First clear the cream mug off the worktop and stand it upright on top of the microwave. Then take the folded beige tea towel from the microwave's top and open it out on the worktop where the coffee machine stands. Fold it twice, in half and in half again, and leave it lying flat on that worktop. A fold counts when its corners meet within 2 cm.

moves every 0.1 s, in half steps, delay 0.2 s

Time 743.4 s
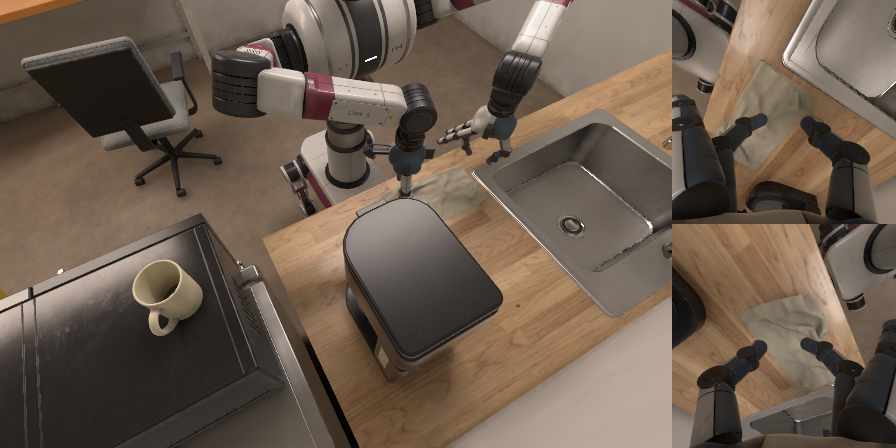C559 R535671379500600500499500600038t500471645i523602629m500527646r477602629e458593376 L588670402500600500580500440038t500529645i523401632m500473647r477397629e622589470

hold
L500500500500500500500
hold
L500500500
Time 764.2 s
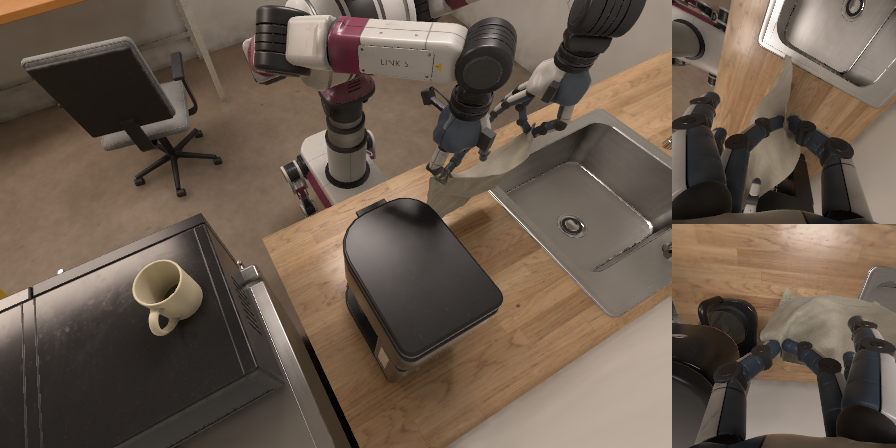C559 R551630356501600501579499561000t500488645i523578645m500505646r477580645e480583387 L597630382498600501576502435000t500512644i523422645m500495645r477422645e607583458

hold
hold
hold
hold
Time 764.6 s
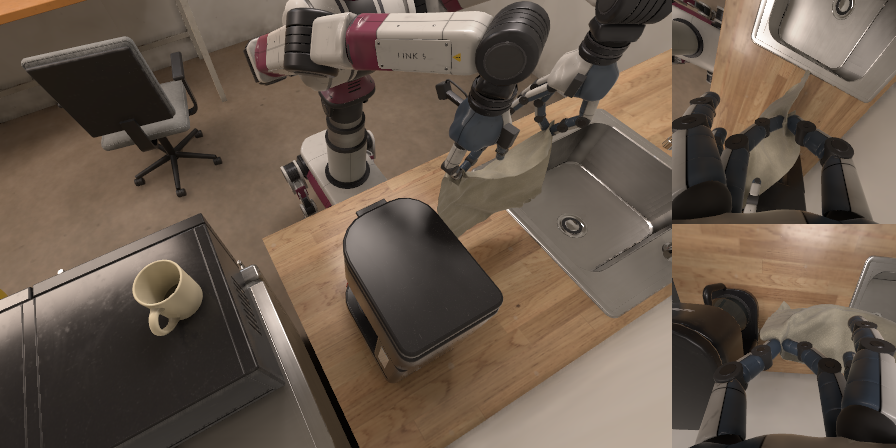C559 R555622350501600501579499562000t500488645i523578645m500505646r477580645e489586390 L601622376498600501576502435000t500512644i523422645m500495645r477422645e601584452

hold
hold
hold
L501500499
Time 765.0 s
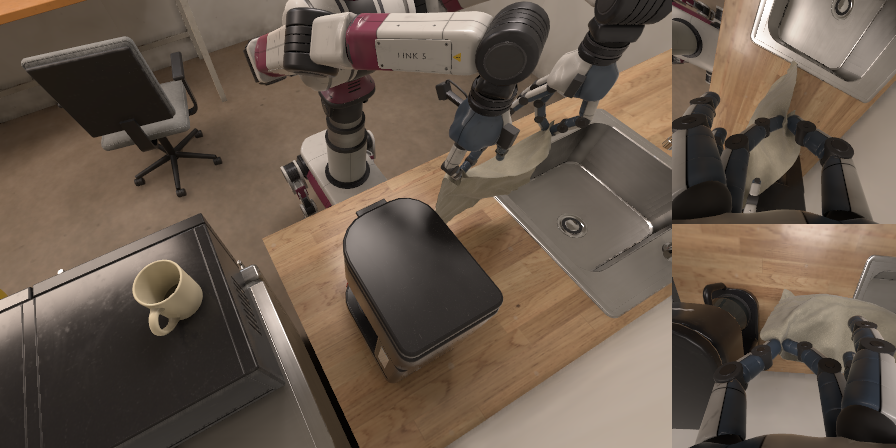C559 R555622350500600500579499561000t500488645i523578645m500505646r477580645e489586390 L601622376499600501576502435000t500512644i523422645m500495645r477422645e601584452

hold
hold
hold
hold
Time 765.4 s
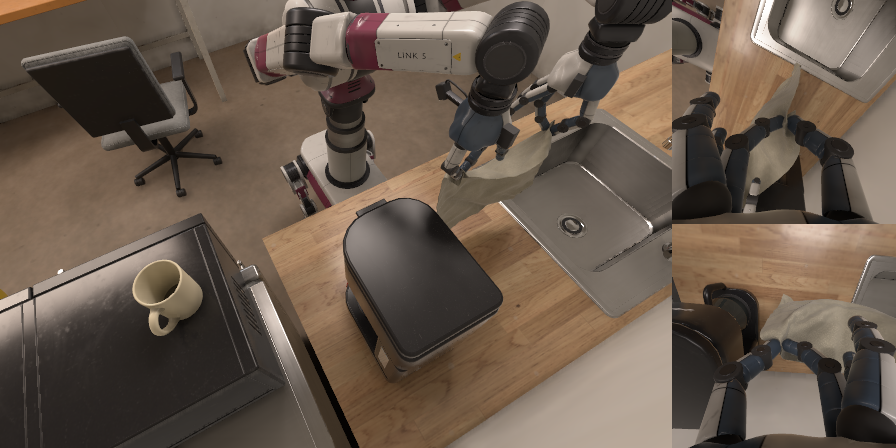C559 R555622350500600500579499561000t500488645i523578645m500505646r477580645e489586390 L601622376499600501576501435000t500512644i523422645m500495645r477422645e601584452

hold
hold
hold
hold
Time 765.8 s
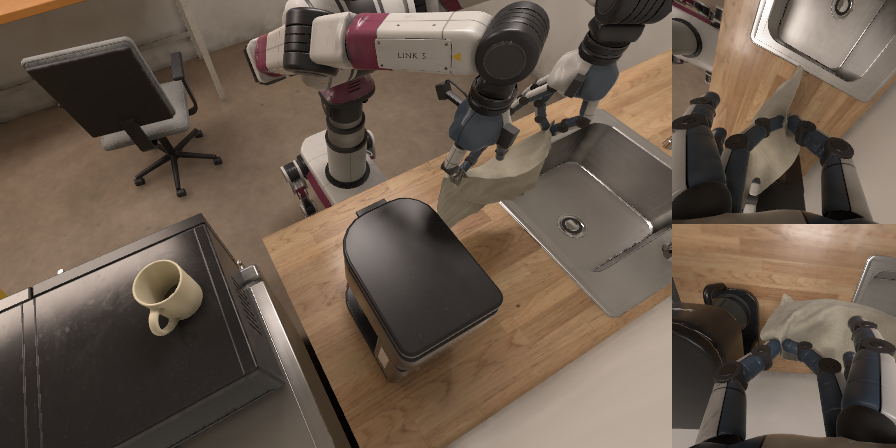C559 R555622350500600500579499561000t500488645i523578645m500505646r477580645e489586390 L601622376499600501576501435000t500512644i523422645m500495645r477422645e601584452

hold
hold
hold
hold
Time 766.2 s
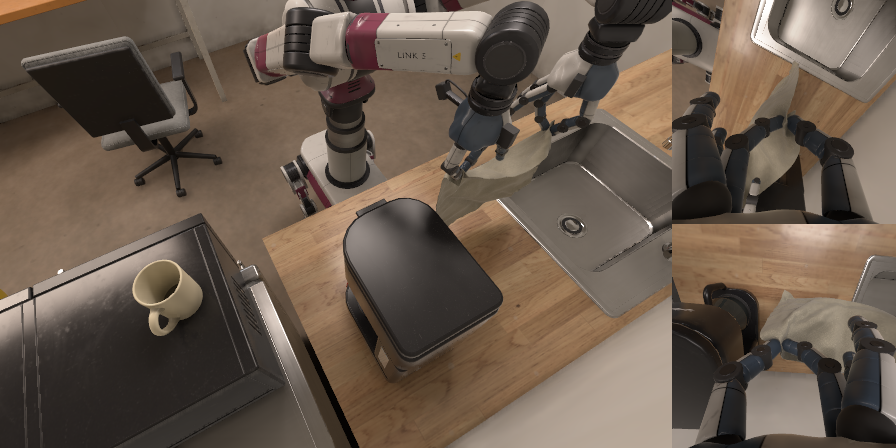C559 R555622350500600500579499561000t500488645i523578645m500505646r477580645e489586390 L601622376499600501576501435000t500512644i523422645m500495645r477422645e601584452

hold
hold
hold
hold
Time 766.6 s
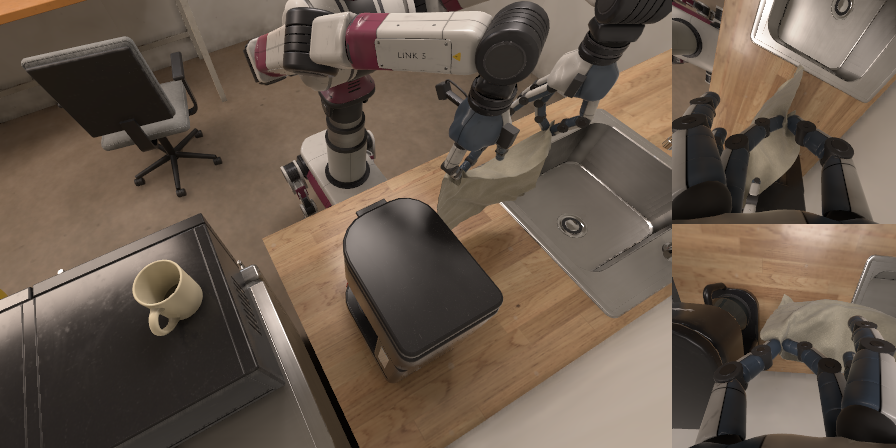C559 R555622350500600500579499561000t500488645i523578645m500505646r477580645e489586390 L601622376499600501576501435000t500512644i523422645m500495645r477422645e601584452

hold
hold
hold
hold
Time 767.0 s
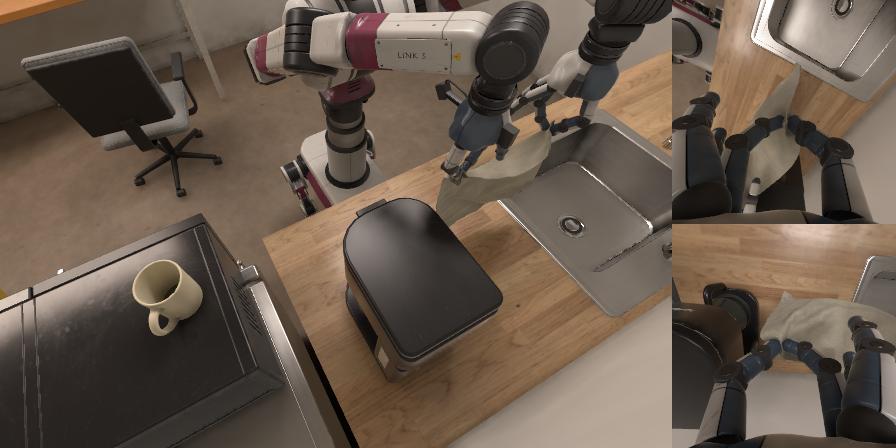C559 R555622350500600500579499561000t500488645i523578645m500505646r477580645e489586390 L601622376499600501576501435000t500512644i523422645m500495645r477422645e601584452

hold
hold
hold
hold
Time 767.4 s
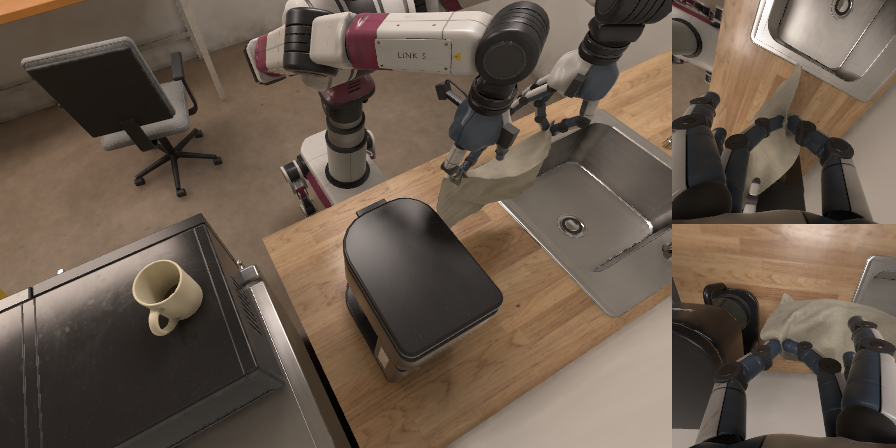C559 R555622350500600500579499561000t500488645i523578645m500505646r477580645e489586390 L601622376499600501576501435000t500512644i523422645m500495645r477422645e601584452

hold
hold
hold
hold
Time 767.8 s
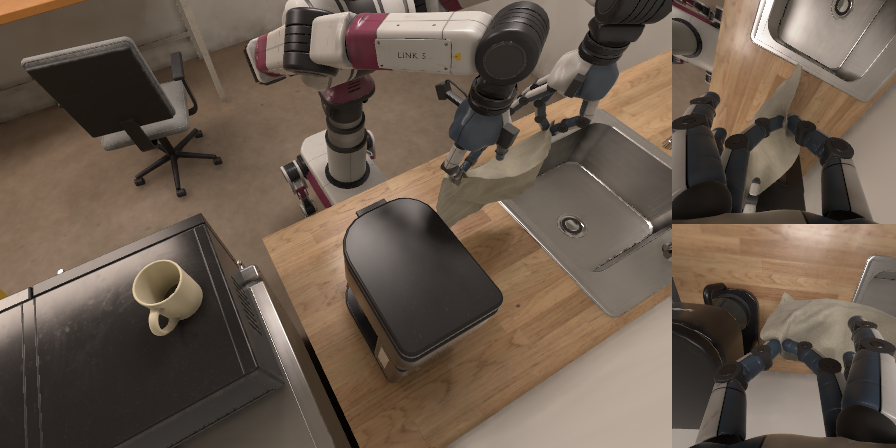C559 R555622350500600500579499561000t500488645i523578645m500505646r477580645e489586390 L601622376499600501576501435000t500512644i523422645m500495645r477422645e601584452

hold
R512502472494500497500 L511504473494500497500
R523506445487500493500 L523508445487500493500
R530514433485500493500 L529514431485500490500
R527516433480500491500 L527514433482500490500
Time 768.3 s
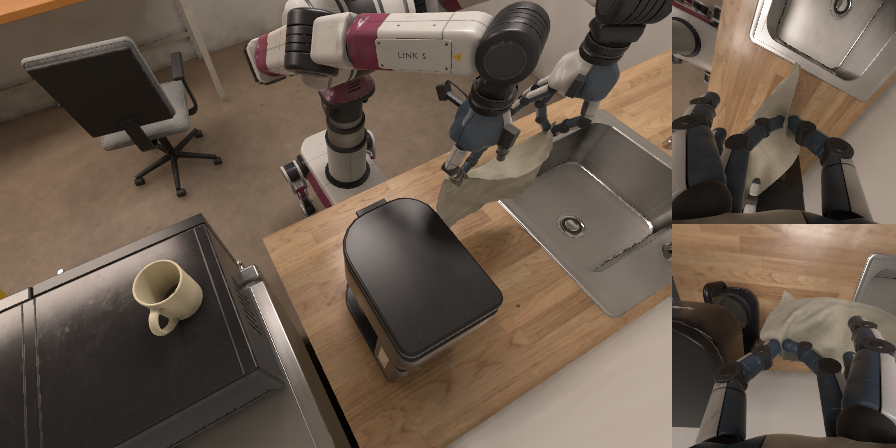C559 R555622348501600499579500561000t500488645i523578645m500505646r477580645e491587390 L602622374500600499576500436000t500512644i523422645m500495645r477422645e600585451

R527518438476500489500 L524516436478500488500
R523520440473500487500 L523522440473500487500
R517528451469500485500 L518530452471500484500
R511534471471500484500 L511534471471500484500
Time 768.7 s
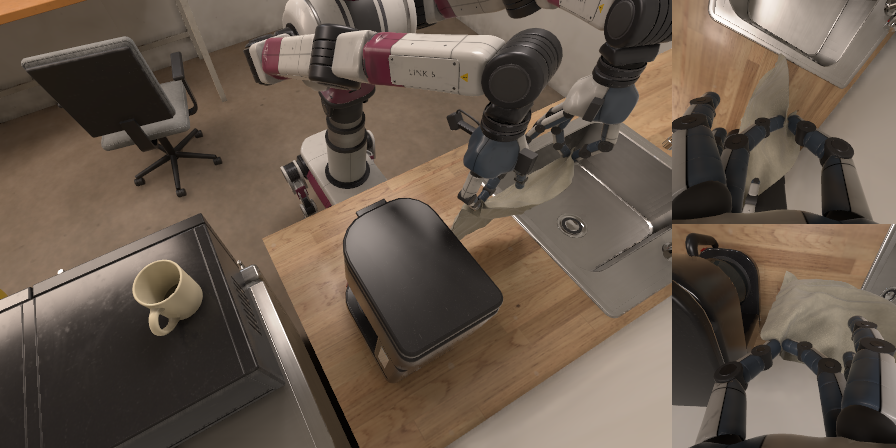C559 R561626334508599486579502561000t500488645i523578645m500505646r477580645e500594392 L608626359507599487576486437000t500512644i523422645m500495645r477422645e594591443

R496536507482498490500 L493536504
R484538532496498496500e430474484 L481538532
R476540545503500500500e442482486 L478538543501500501500
R473538547506500500500 L475536549504500504500
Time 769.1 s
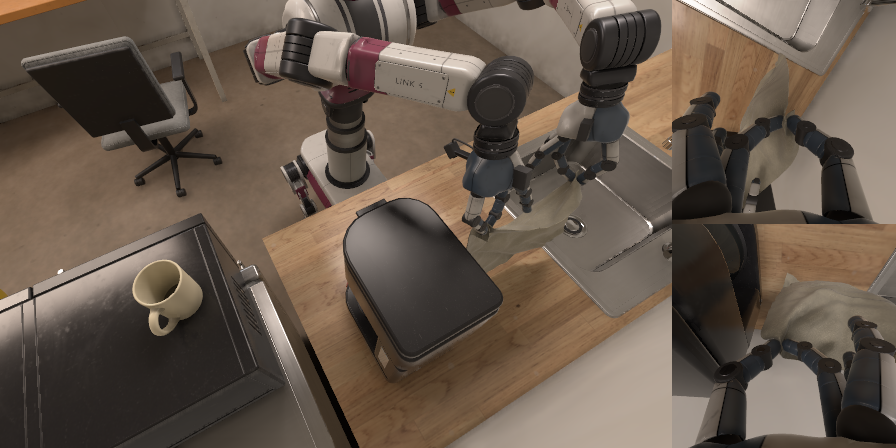C559 R563633327516593468579506560000t500488645i523578645m500505646r477580645e486588387 L610633353516594470574468441000t500512644i523422645m500495645r477422645e602588449

R470534553508500503500 L472534554507502504500
R469532557510500505500 L470532559507502504500
R470532559510500505500 L470534559508500506500
R470536556510500505500 L470536556511500506500
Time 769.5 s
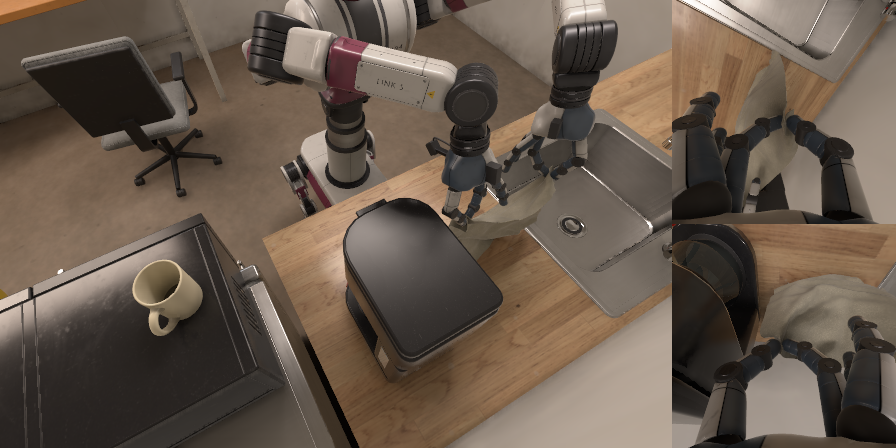C559 R559640336516594470579505561000t500488645i523578645m500505646r477580645e475584385 L605640362515595471574470440000t500512644i523422645m500495645r477422645e609585458

R467540556508500506500 L470540556511500506500
R469546557511500506500e475500494 L469544557511500506500
R470550559511500506500e478506491 L470550559511500506500
R470556559511498506500 L469556557511500506500
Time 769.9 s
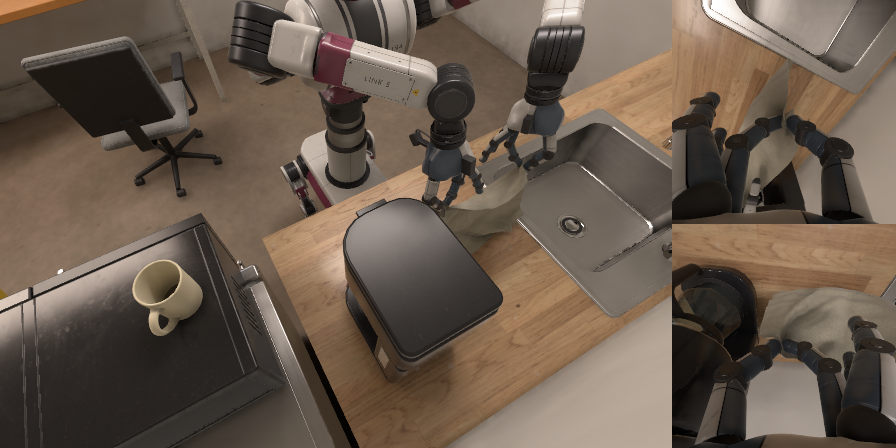C559 R551649350513596477579504561000t500488645i523578645m500505646r477580645e468580386 L598649376511597478575477438000t500512644i523422645m500495645r477422645e614583465

R467556559511500506500 L469556560511500506500
R466554563511500506500 L467554564511500506500
R464554567511500506500 L466552568511500506500
R464554567513500507500e489508491 L463554568513500507500
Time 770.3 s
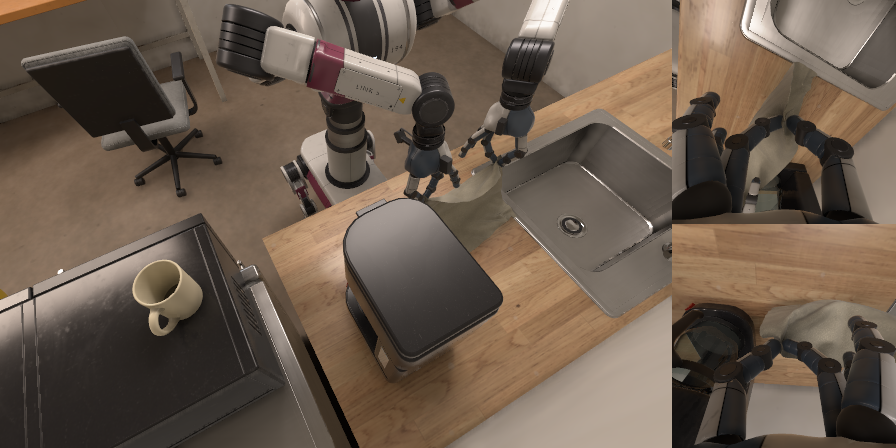C559 R544660363509598484579503561000t500488645i523578645m500505646r477580645e464581384 L591660389508599485576485437000t500512644i523422645m500495645r477422645e617584469

R466556563513500507500 L466556563513500507500
R469558560513500505500 L469558557511500506500
R472558554510500505500 L472558554508500506500
R475558546508500503500 L475558549507500504500
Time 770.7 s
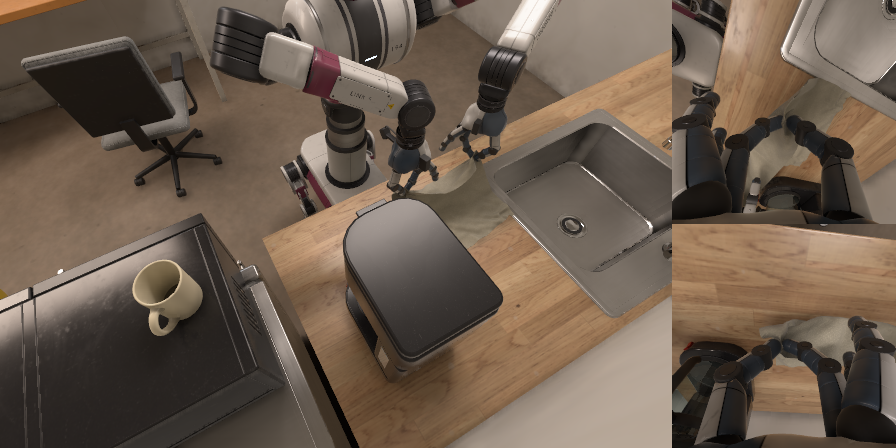C559 R538670376505599491579502561000t500488644i523578645m500505646r477580645e462582383 L584671402504600492576492436000t500512644i523422645m500495645r477422645e620585471

R479560542508500503500 L478560543507500504500
R479560536507500504500e515524486 L481558535508500503500
R488538522e509518489 L488538522506500503500
Re500508494
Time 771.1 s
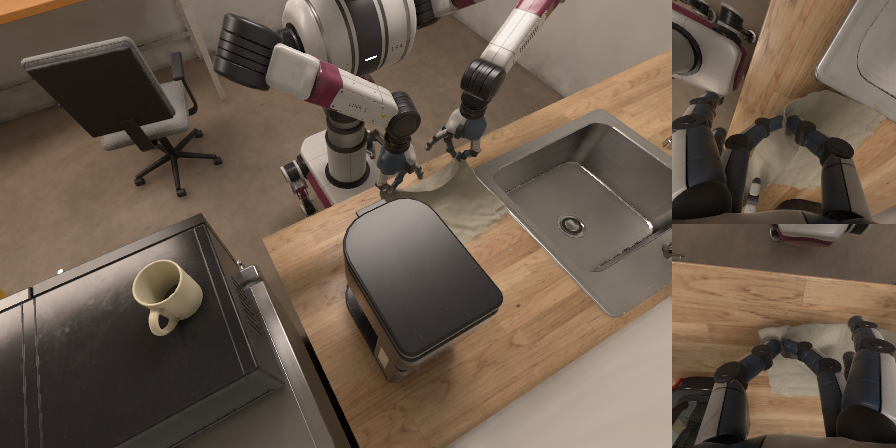C559 R532683387502600497579500561000t500488644i523578645m500505646r477580645e463584382 L579683413501600498577498436000t500512644i523422645m500495645r477422645e621588470

hold
R500500500503500500500
hold
hold
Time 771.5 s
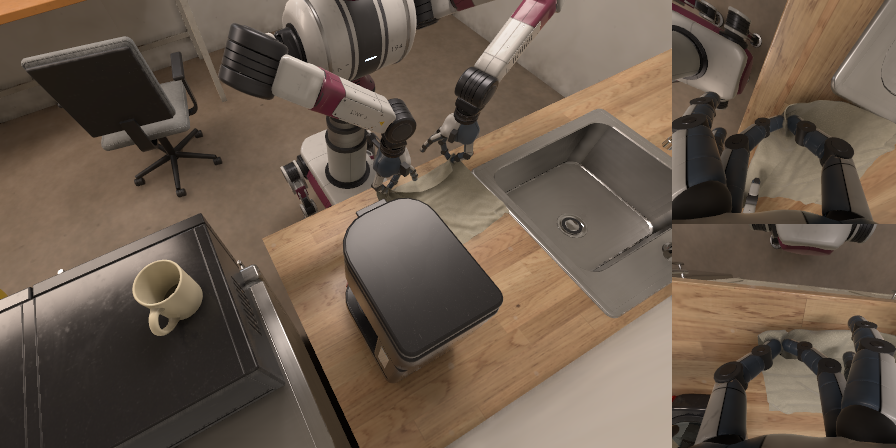C559 R530690391501600499579500561000t500488644i523578645m500505646r477580645e465587380 L577690417499600501577501436000t500512644i523422645m500495645r477422645e621590468

hold
hold
R497500503485500493500 L498500504487500493500
R496500507471500486500 L496500507472500485500
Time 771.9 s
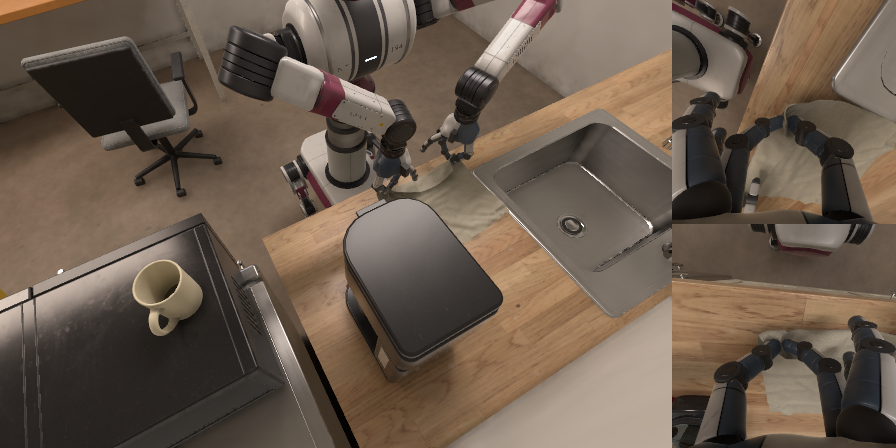C559 R530690391501600501579499561000t500488644i523578645m500505646r477580645e464587380 L577690417499600501577501436000t500512644i523422645m500495645r477422645e621590468

R494498514468500484500 L494498514467502482500
R493500515469500482500 L494500514468502484500m500520489
R493502513475500485500t500509496i500506497m500486492r500505497 L494502511473500487500t500491495i500494497m500512493r500494497
R494502511482500490500t500498499i500514492m500503498r500516490 L491502511480500491500t500503499i500483491m500496499r500484491
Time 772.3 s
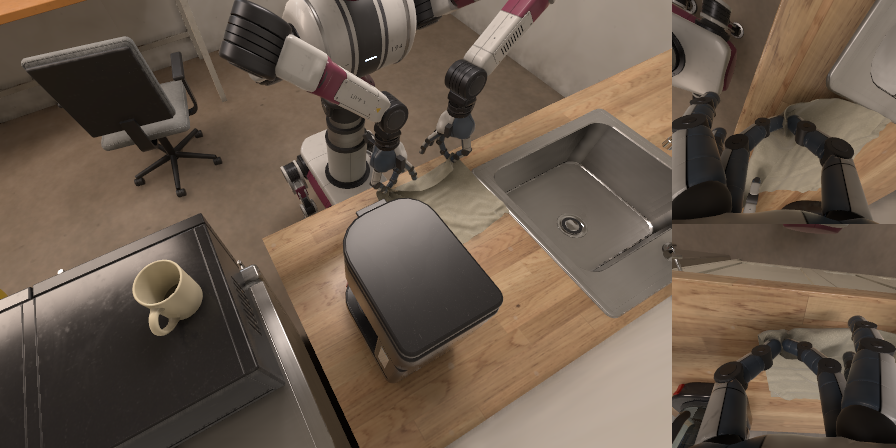C559 R529690392508598484579503561000t500488644i523578645m500505646r477580645e467579386 L576690418508599485576484437000t500512644i523422645m500495645r477422645e618584470

R494504511489500494500t500489500i500523485m500515500r500516490 L493502513490500495500t500511500i500482489m500485501r500480488
R494506511t500487501i500519487m500518501r500515490 L494506511t500513501i500484490m500483502r500483489
R494506511i500513490r500511491 L495508510m500485502r500488491
R494506511t500494501m500507501r500507494 L495508510t500505501i500494495m500493501
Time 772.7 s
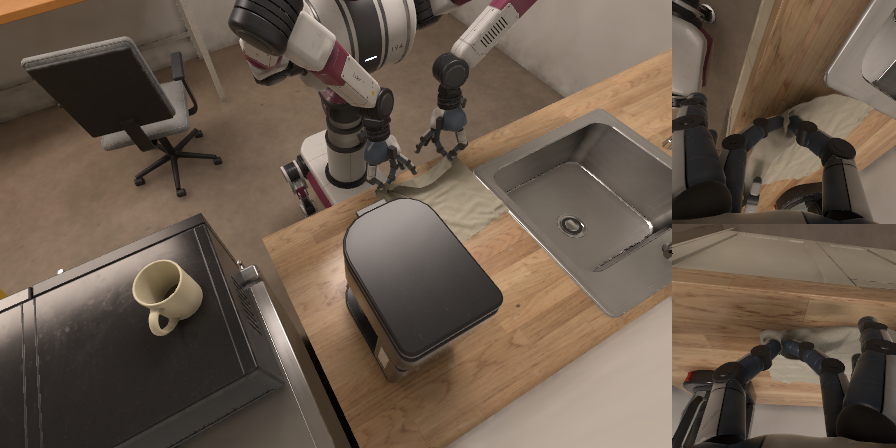C559 R528690394517594470579505561004t500486644i523590639m500508645r477592638e472574392 L575690420515594471574470440005t500514644i523408638m500491645r477409638e615581470

R493508513501500501500t500498500i500502498 L493506513503500500500m500498500
R491510517506500503500r500504496 L490508518504500502500
R487510524507500504500 L485510525506500503500i500496496
R482512531507500504500 L485512531507500504500
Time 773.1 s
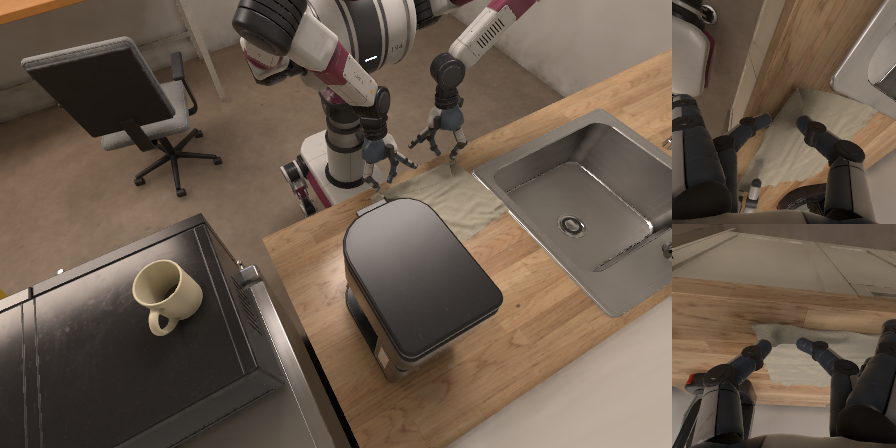C559 R527692397516594470579505561028t500476645i523602629m500522647r477600632e473574393 L573692423515595471574470440028t500524645i523402634m500478647r477398629e615582469

R482512533507500504500r500503498 L484512532510500505500
R484512532510500505500 L482514531510500505500i500498498
R485510531513498507500r500503497 L485510528511500506500
R489502524514496509500r500501499 L492502524515500507500i500498498
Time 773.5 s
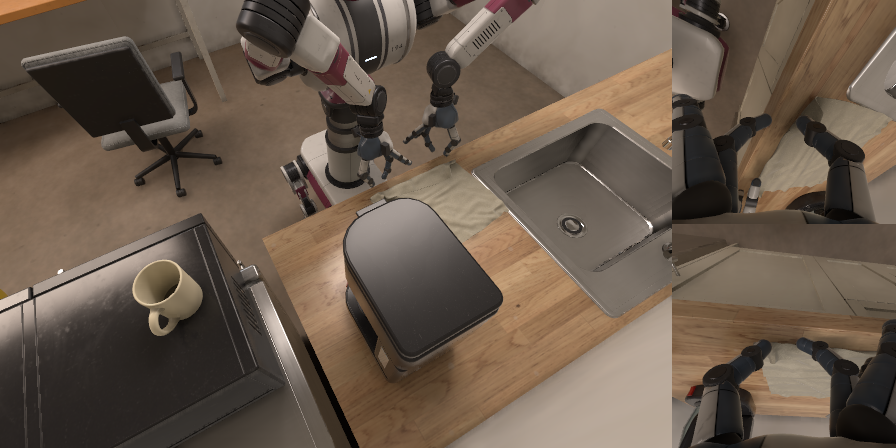C559 R523694403514596475579505561028t500476645i523602629m500522647r477600631e475575392 L570694429512596476575475438028t500524645i523403634m500478646r477397629e615583467

R504472504517490512500e462496489 L515472510520500509500
R517440486519484512500e435498481 L538440491521500510500i500496497
R525422477519482512500e433504478 L549422479518500510500
R528418477517484512500t500496500m500504500e448510480 L549418473517500509500t500504500m500496500
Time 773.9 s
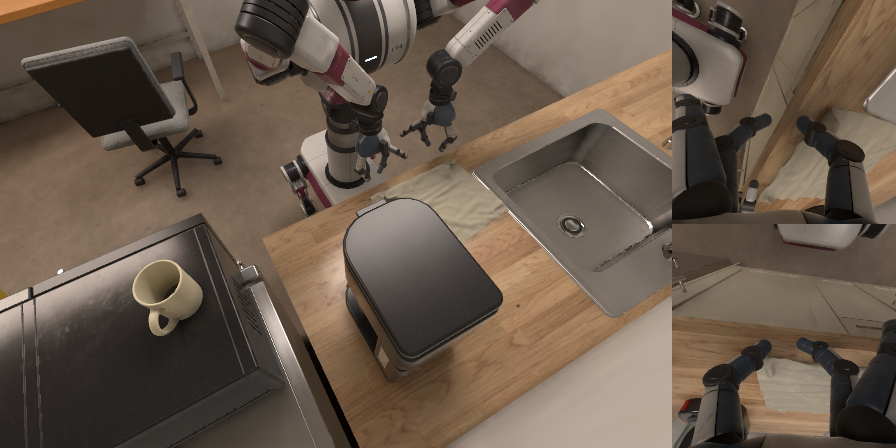C559 R521693408508599485577504564028t500476645i523602629m500522647r477603629e472575391 L570693434507599487576486436028t500524645i523405635m500478646r477397629e617582471

R527422480512486510500t500495500m500505500e468510486 L549420465513502507500t500505500i500496496m500495500
R529428481508488506500 L548422457510504505500i500496496
R529434484504490504500 L547426450506506500500
R529440484501492501500 L545430443501508499500
